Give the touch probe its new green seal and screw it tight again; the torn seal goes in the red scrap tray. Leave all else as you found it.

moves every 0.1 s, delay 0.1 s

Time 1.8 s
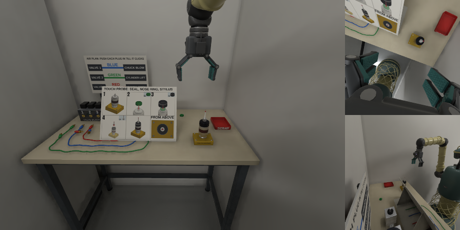C527 R524534393501600500600499507112e550462276 E496526

hold
B503500505
B509500516
B517500532
R497502503 B525501546
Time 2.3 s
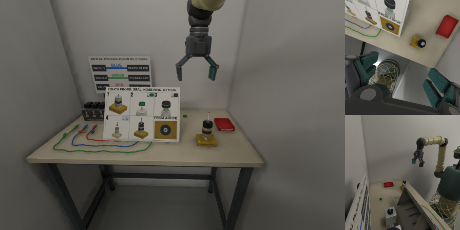C526 R524534393500600500600500507112e550462275 E496526

B532502558
R497500501 B536502565
B538502568
B538502568
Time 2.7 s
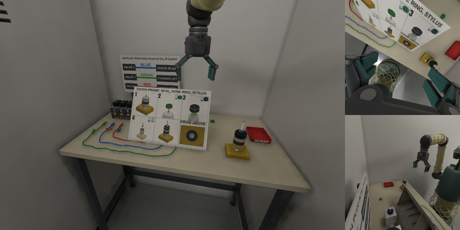C527 R524534393500600500600500507112e551462273 E496526

B537502565
B532502557
B525501545
R501499498 B516501528
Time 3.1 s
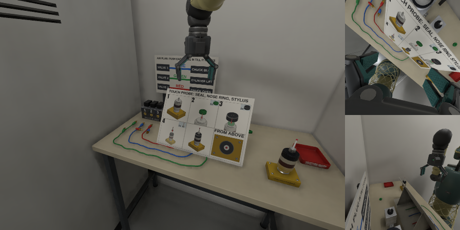C527 R524534393501600500600499507112e550462273 E496526

B508500513
R503499497
hold
hold
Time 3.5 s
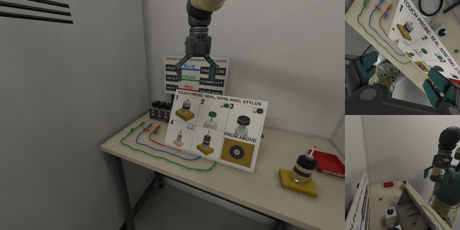C527 R524534393501600500600499507112e549462276 E496526

R499500501
hold
hold
hold
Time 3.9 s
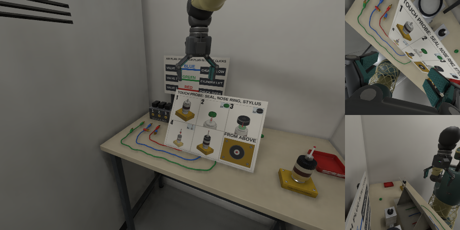C527 R524534393501600500600499507112e550462276 E496526

hold
hold
R500498500
R500494500e500494500
R500489500e500488500
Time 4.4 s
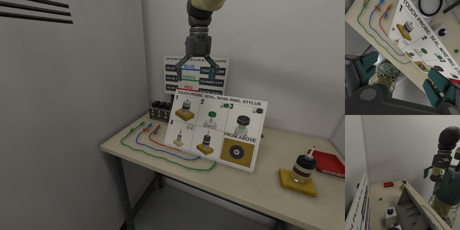C527 R524534393501600500600499507112e550462276 E496526

R499485499e500484500
R499482499e500482500
R500478500e500480500
R500474500e500479500
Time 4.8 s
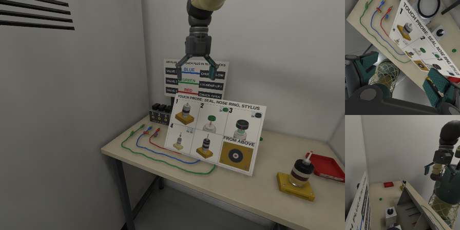C527 R524534393501600500600499507112e550462276 E496526

R500475500e500479500
R500477500e500479500
R500479500e500479500
R499480500e500479500
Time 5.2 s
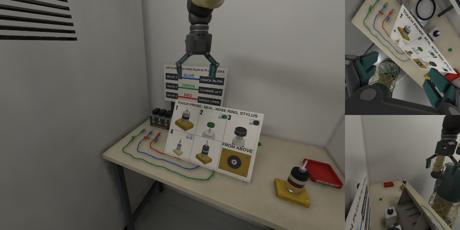C527 R524532393501600500600499507112e550462276 E496526

R499479500e500479500
R500480500e500479500
R500479500e500479500
R500478500e500479500
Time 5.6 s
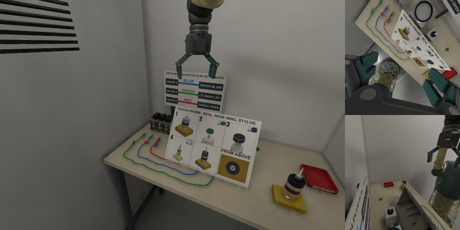C527 R524533393501600500600499507112e550462276 E496526

R500479499e500480500
R499480499e500480500
R499481500e500480500
R500480500e500480500
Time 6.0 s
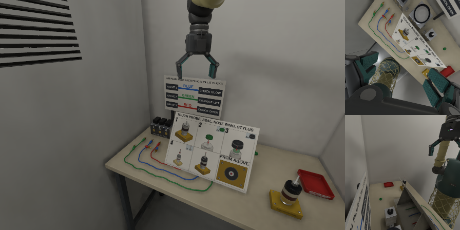C527 R524532393501600500600499507112e550462276 E496526

R500480500e500480500
R500480500e500480500
R500480500e500480500
R500479500e500479500
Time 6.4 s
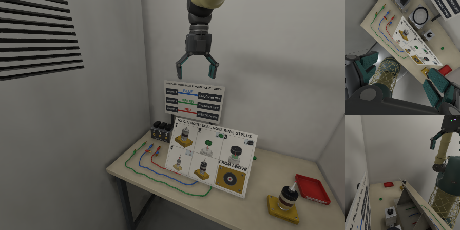C527 R524532393501600500600499507112e550462276 E496526

R499479500e500479500
R499479500e500479500
R500478500e500479500
R500479500e500479500
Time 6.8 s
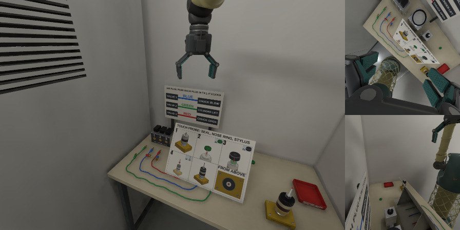C527 R524532393501600500600499507112e550462276 E496526

R500479499e500479500
R500479499e500479500
R499480500e500479500
R499483500e500479501
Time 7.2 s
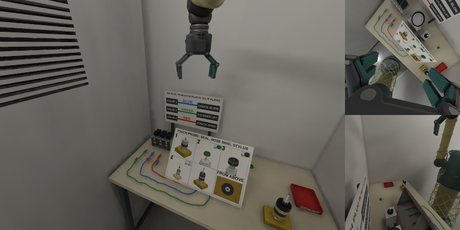C527 R524532393501600500600499507112e550462276 E496526

R500486500e500480501
R500490500e500486500
R500495499
hold
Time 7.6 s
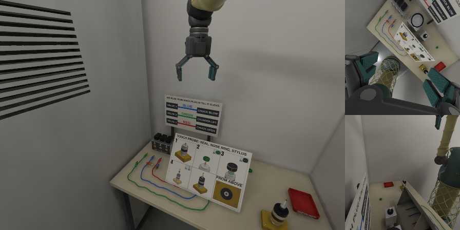C526 R524534393501600500600499507112e550462276 E496526

hold
hold
hold
E490504
E465514
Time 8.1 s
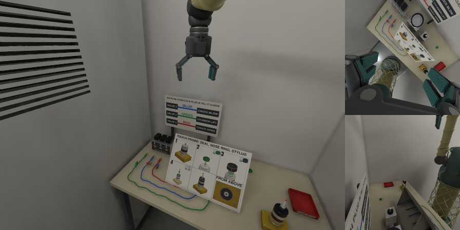C527 R524534393501600500600499507112e550462276 E496526

E432526
E404537
E391542
E397540
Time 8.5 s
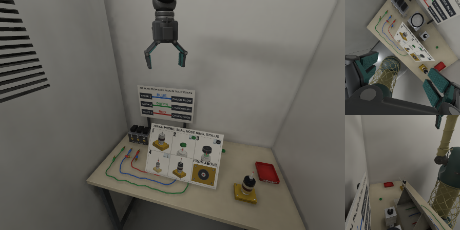C532 R486532394500600500596499530112e537460286 E483531

E423530
hold
hold
hold
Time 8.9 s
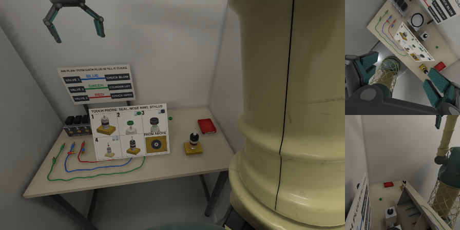C540 R426529378500600500578499562112e513456296 E462539

hold
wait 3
R500501500
R503507504499502500500
R509519511498505501500e499501506
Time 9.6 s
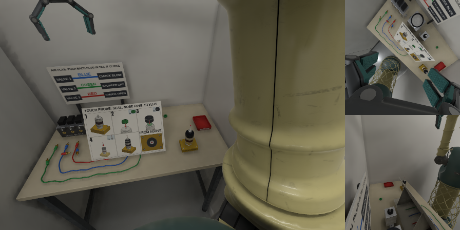C540 R423529376500600500577499564112e512456296 E460540

R516533519497509502500e498502509
R524546526496513502500e498504513
R534558530496517503500e498505516
R544569532496521503500e498506518
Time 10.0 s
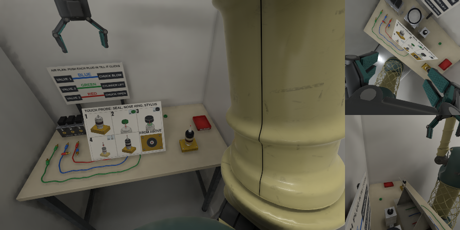C540 R430542384498600496584504553112e511457300 E460540

R556576531496525502500e497507521
R566579528496528502500e497508522
R574580523497531501500e497509522
R583579516499533499500e496510522
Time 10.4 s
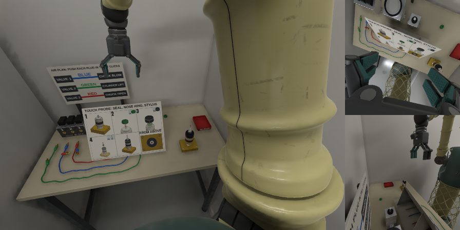C540 R453575397492599491598510520112e510461310 E460540

R588573508500533497500e496509520
R587564500501532496500e496509519
R586557492502531494500e495510517
R580547487502529493500e494509515
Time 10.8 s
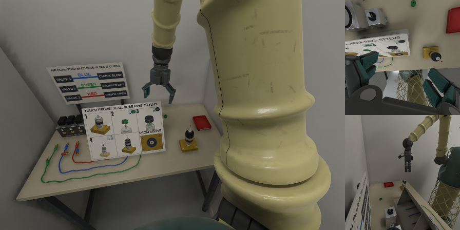C540 R489607402489599493595508471112e510465320 E460540

R570536484502525493500e494508512
R557527483503520493500e493506509
R543519485502515494500e493505506
R527510489501509496500e493504503
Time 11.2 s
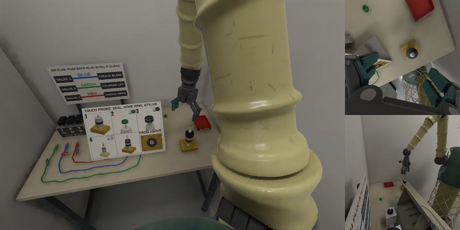C540 R520624395496600499578502438112e510468327 E460540

R512504495501504497500e494502500
R503500499e495501499
hold
hold
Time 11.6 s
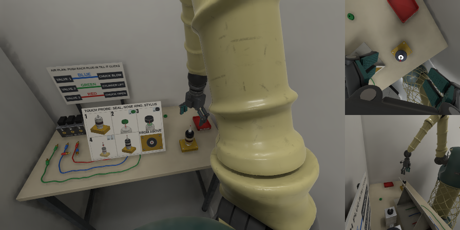C540 R528627393500600500573500431112e509469328 E460540

hold
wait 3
R499499499
hold
hold
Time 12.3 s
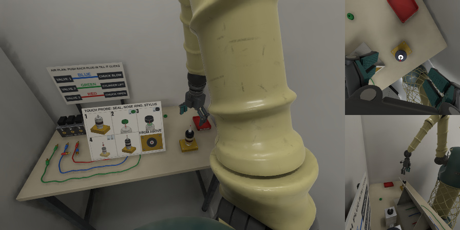C540 R528627393500600500573500431112e509469327 E460540

R499501500500501500460
R497505501500507500460
R496509501500514500460
R496511501499527500460
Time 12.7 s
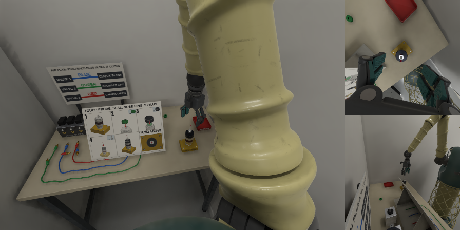C540 R527628393500600500568500426075e507470328 E460540

R497511501500539500464
R498511500500546500500
R500511500500550500500
R500512500500551500500
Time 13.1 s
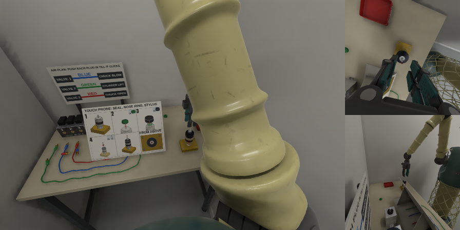C540 R526633393500600500514500401034e495476331 E460540

R500513500500551500500
R500512500500551500500e462527505
R500511500500551500500e463529504
R500512499500551500500e466529504
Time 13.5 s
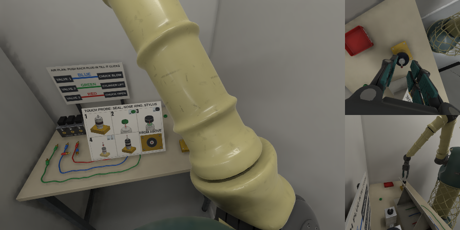C540 R526639393500600500440500420034e478487333 E460540

R500512499500551500500e470528505
R500512500500551500500e473528505
R500512500500547500500e477526504
R500512500500539500500e482523504
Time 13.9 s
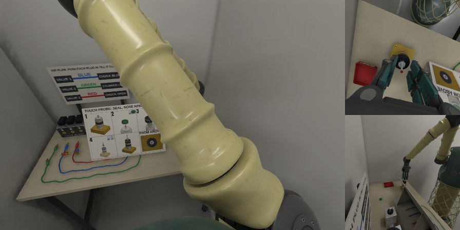C540 R526644393500600500401500483034e464500335 E460540

R500511500500529500500e489517505
R500510500500517500500e495511506
R500509499500507500466e498506505
hold
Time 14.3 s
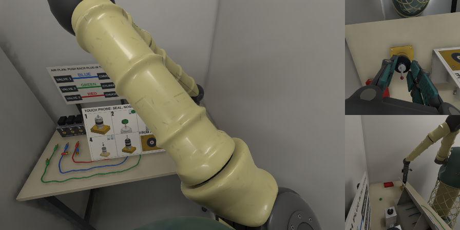C540 R526649393500600500402500521034e459508338 E460540

R500501499
hold
hold
R500500500
